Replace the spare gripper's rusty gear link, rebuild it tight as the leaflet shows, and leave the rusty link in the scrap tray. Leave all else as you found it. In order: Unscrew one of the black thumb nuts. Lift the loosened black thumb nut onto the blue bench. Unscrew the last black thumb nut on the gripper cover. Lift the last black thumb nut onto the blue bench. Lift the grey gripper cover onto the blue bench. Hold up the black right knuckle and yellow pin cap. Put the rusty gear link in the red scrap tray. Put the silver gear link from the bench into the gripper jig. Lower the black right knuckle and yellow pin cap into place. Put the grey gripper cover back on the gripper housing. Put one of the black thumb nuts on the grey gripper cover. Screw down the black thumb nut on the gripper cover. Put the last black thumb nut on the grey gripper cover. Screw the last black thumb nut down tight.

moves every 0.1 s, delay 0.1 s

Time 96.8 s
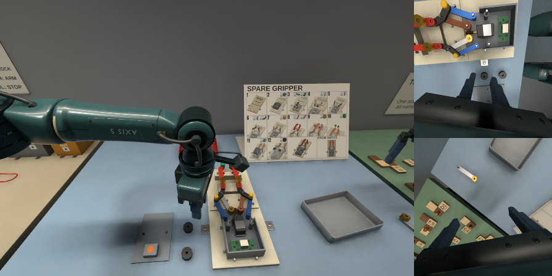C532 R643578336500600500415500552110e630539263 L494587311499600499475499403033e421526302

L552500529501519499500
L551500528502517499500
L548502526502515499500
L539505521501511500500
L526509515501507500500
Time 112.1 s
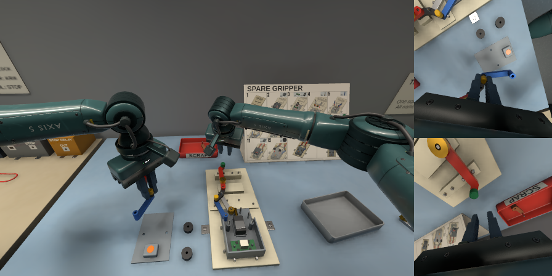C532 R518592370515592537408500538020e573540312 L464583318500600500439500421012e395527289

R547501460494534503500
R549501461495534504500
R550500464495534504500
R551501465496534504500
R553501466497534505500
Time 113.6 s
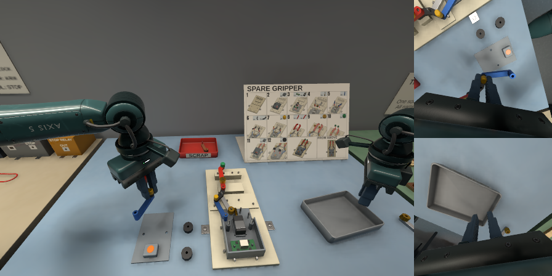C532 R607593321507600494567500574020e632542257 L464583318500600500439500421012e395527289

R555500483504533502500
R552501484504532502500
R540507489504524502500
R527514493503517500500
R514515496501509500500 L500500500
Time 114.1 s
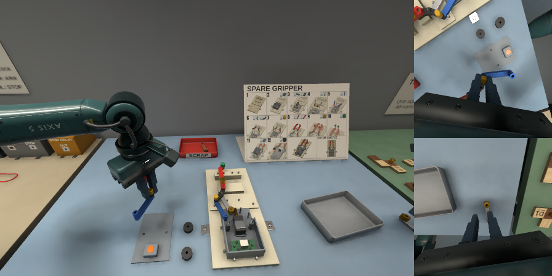C532 R632594313500600499595501531020e635538238 L464583318500600500439500421012e395527289

R505510498500503500500
R501505500
hold
hold
hold
R498501499501501499500
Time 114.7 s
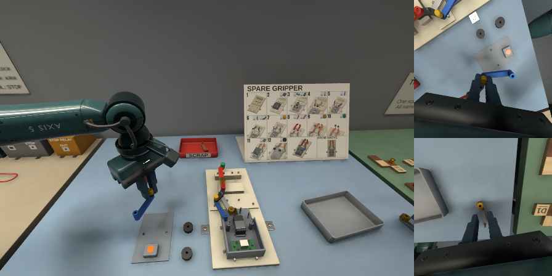C532 R635599312500600500597500522020e635538237 L464583318500600500439500421012e395527289

R498504498501502499500
R499509498
R500513500
R500515501
R500515500
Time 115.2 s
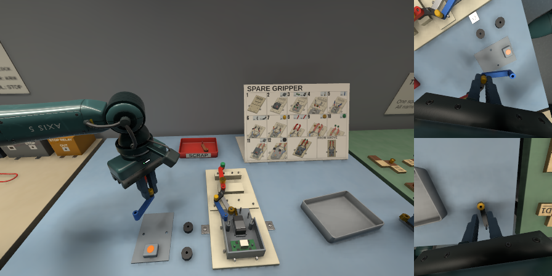C532 R635602312501600501598499521020e635538236 L464583318500600500439500421012e395527289

R500511500
R500507500
R500504500
hold
hold
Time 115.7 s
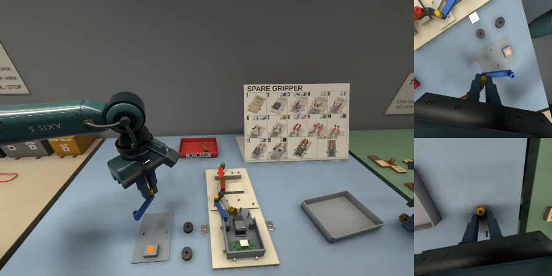C532 R635608312501600501598499521020e635538237 L464583318500600500439500421012e395527289

hold
R500500500500500500479
hold
hold
hold
hold
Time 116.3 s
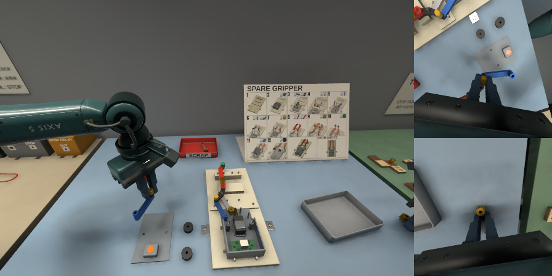C532 R635608312501600501598499521011e635538237 L464583318500600500439500421012e395527289

hold
R500497500
R500493499
R500485499e501502497
R500475500e501502497
R497468501500498500500e500501498
R492466501500493500500
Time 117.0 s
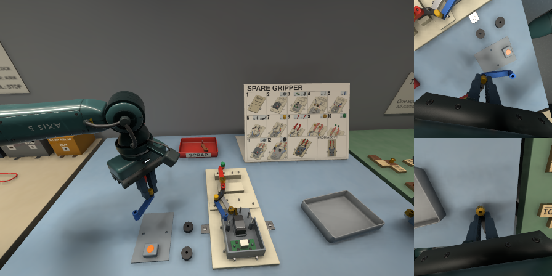C532 R635603312501600501598499521011e635538236 L464583318500600500439500421012e395527289

R482473502499484500500
R469483504499474500500
R456492506500467500500
R448498507500464500500
R443501507499462500500
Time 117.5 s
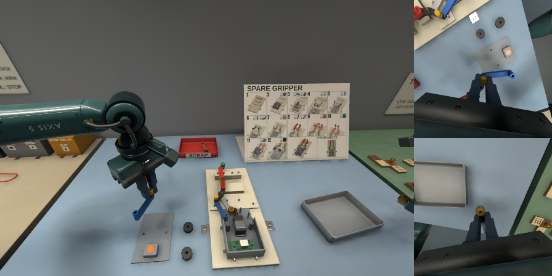C532 R621589314501600501583499555011e635539239 L464583318500600500439500421012e395527289

R441501507499462500500
R440500507499462500500
R442500508500463501500
R442500508500463501500e490502541
R442500507499463500500e486502544
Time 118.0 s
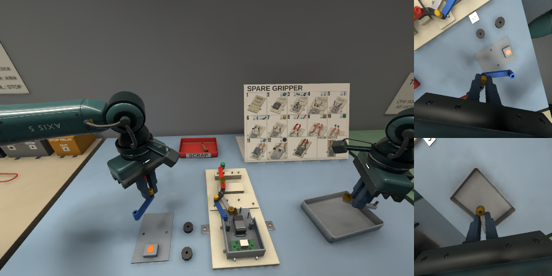C532 R589589317501600500526499597011e632541256 L464583318500600500439500421012e395527289

R441500507500463500500e481501547
R440501507500462500500e475503549
R442500508500463501500
R441500508499462501500
R443500508500463500500
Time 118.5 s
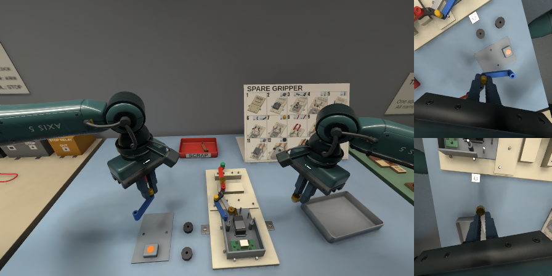C532 R557589321501600500455500589011e620543281 L464583318500600500439500421012e395527289

R443500507501463500500
R449501506500464500500
R459502505500468500500
R471506504500475501500
R484513502500485501500
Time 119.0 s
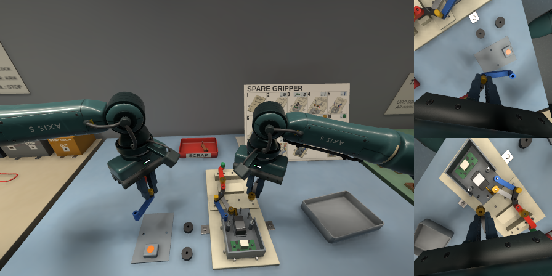C532 R528590324502600500409502541011e599545301 L464583318500600500439500421012e395527289

R494516501500494500500e497503502
R499513500
R500507501
hold
R500501500
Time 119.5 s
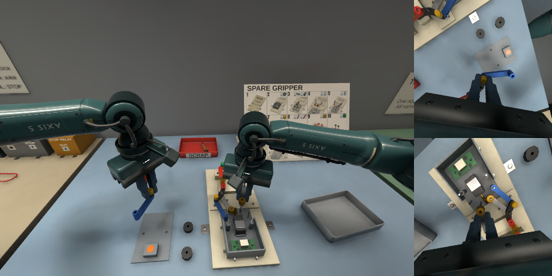C532 R524596325502600500404501528011e595546303 L464582318500600500439500421012e395527289

hold
hold
R500500499500499500500
R500501499500498500500
R500504500
R500508500
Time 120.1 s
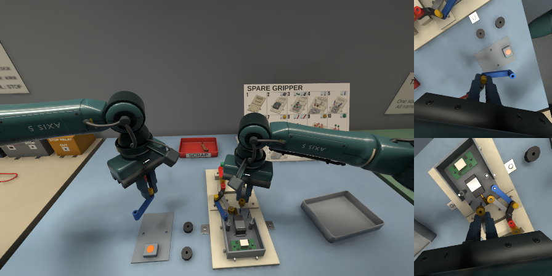C532 R524596325502600500404501527011e595546303 L464582318500600500439500421012e395527289

R500510500
R500511500
R500515500500500500500
R500515501
R500508501
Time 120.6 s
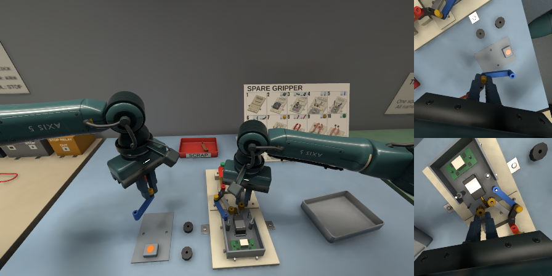C532 R524601325501600499403501526011e595549303 L464583318500600500439500421012e395527289

R500506501
R500506501
hold
hold
R500502500499500501510
